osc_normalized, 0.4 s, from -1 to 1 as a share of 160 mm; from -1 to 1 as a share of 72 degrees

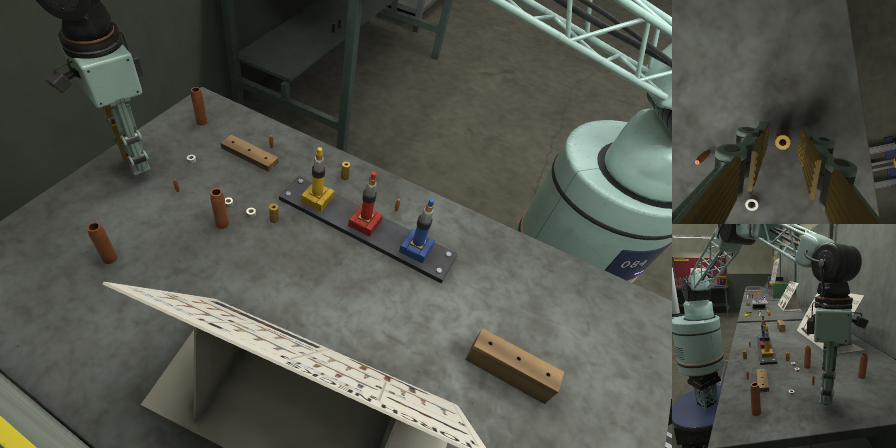R -233 -1008 43, 1 1 -100, -91 -41 -1, 37. Base. Camera 545 -818 699, -62 20 -76, 23 97 6

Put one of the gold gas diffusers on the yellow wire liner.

[0.000, 0.004, -0.013, -0.003, 0.005, 0.000, 1.00, 0.000, 0.000, 0.000]
